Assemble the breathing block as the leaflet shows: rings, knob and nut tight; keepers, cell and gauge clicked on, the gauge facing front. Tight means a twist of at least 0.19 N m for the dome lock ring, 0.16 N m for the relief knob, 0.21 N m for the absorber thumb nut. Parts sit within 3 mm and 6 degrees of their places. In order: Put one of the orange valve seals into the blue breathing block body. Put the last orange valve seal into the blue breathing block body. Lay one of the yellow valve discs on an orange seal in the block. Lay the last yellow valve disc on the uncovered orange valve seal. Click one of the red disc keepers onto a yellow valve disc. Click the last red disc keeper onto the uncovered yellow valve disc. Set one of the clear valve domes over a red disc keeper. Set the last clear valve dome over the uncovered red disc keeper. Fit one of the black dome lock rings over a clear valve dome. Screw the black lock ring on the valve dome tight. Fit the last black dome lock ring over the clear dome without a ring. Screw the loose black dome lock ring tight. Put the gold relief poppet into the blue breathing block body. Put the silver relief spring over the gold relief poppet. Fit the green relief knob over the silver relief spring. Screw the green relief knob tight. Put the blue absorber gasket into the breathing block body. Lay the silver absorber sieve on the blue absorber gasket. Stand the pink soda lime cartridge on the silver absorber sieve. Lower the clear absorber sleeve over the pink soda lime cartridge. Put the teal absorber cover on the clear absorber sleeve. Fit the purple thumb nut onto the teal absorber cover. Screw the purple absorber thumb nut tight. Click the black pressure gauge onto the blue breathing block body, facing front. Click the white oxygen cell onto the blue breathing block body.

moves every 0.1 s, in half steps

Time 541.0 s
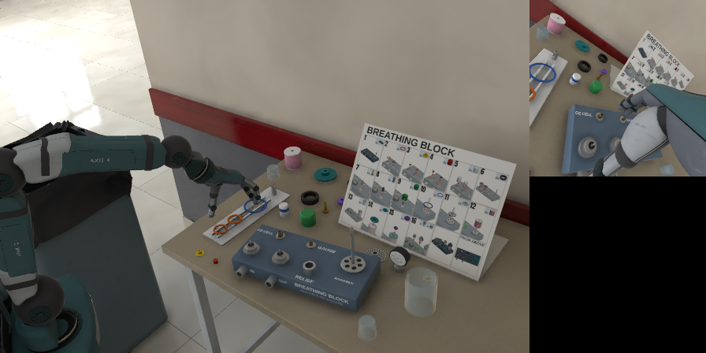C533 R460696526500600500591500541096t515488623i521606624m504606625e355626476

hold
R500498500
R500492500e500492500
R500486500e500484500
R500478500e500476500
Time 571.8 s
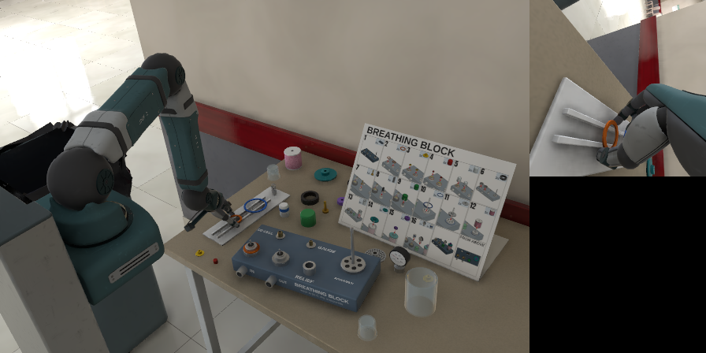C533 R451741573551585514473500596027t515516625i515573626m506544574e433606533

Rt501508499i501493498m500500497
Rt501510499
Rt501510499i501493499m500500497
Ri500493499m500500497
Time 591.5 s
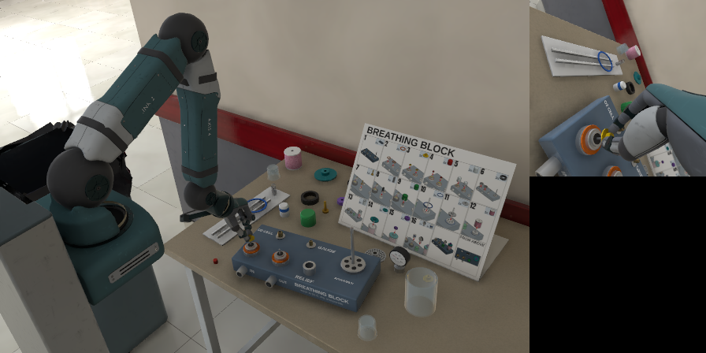C533 R467719525529595490531500595001t516533624i517555626m507544568e453580510

R500500498
R502502498
R502504498500500500500
hold
R500504500
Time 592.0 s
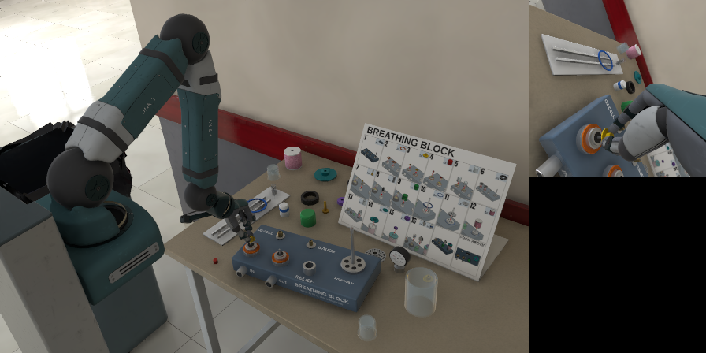C533 R467719525529595490532500595001t516533624i517555626m507544568e454581510

R500506500
R500506500
R500504500
R498506498
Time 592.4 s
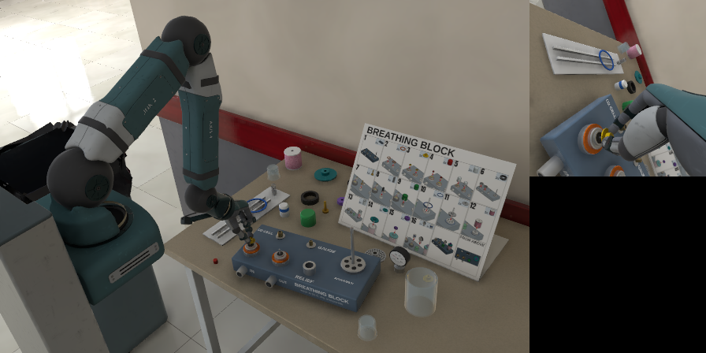C533 R467720525529595490532500595001t516533624i517555626m507544568e454582511

R498508498
R500510500
R500508500
R500508500
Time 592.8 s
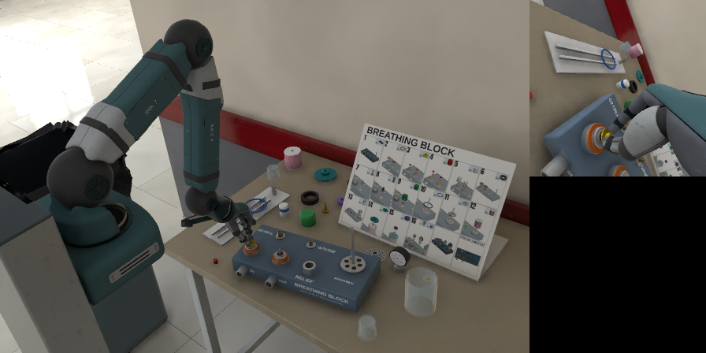C533 R467722525529595490532500595001t516533624i516555626m507544568e455584512

R500506500
R500504500
R500504500
hold
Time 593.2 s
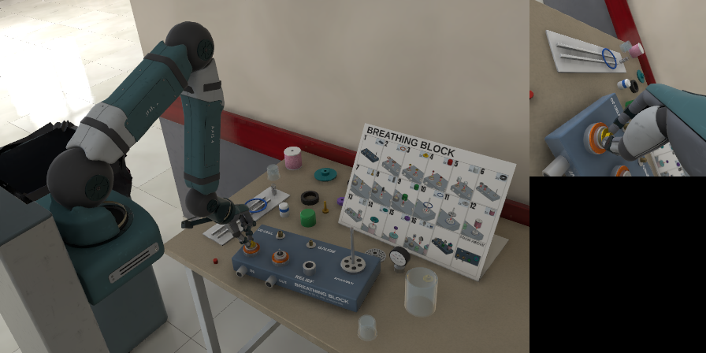C533 R467724525529595490532500595001t516533624i516555626m507544568e455585512

hold
hold
Rt500502500i500498500
Rt500499500i500499500
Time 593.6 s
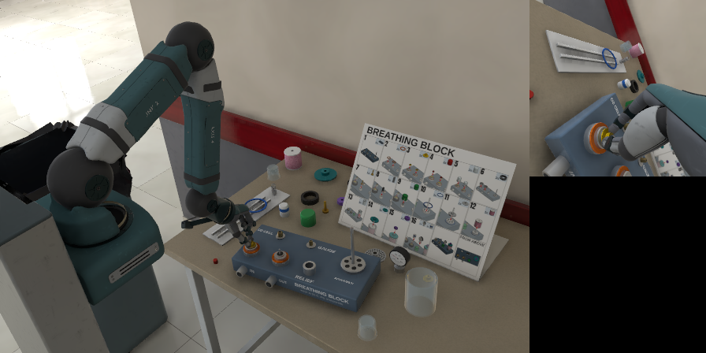C533 R467724525529595490532500595002t516533624i516555626m507544568e455585512

Rt500498500i500502500
Rt500496500i500504500
Rt500490500i499516500m500500502
Rt500489500i499515499m500499503
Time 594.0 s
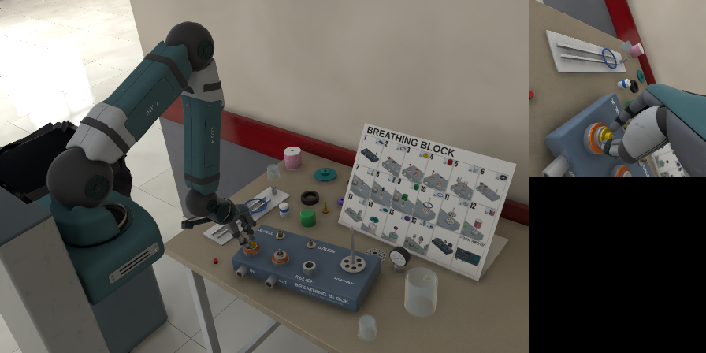C533 R467723525529595490532500595013t516526624i516564626m507544569e455585512

Rt500495500i499511499m500500505
Rm500499503
Rm500500502
Rm500501502
Ri500499500
hold
Rt499500500
